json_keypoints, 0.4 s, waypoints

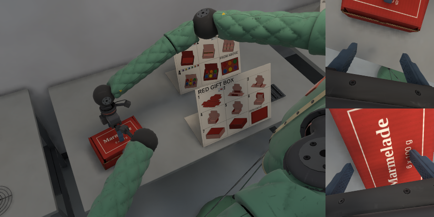R 743 176 85, -24 8 -97, -91 32 25, 110. L 563 237 175, 32 -11 -94, -32 -95 0, 84. Base. Camera 227 562 1076, 34 -50 -80, -80 -60 4
{"right": {"points": [771.3, 165.7, 200.8, 802.1, 155.0, 68.3, 683.3, 196.4, 101.1]}, "left": {"points": [524.4, 250.4, 288.0, 546.6, 187.6, 175.4, 580.0, 286.5, 175.2]}, "base": [0.0, 0.0, 0.000]}

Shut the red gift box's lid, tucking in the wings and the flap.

{"right": {"points": [755.4, 171.9, 196.0, 801.8, 155.0, 68.8, 680.1, 197.7, 85.2]}, "left": {"points": [524.6, 250.2, 288.0, 546.7, 187.4, 175.3, 580.2, 286.3, 175.2]}}
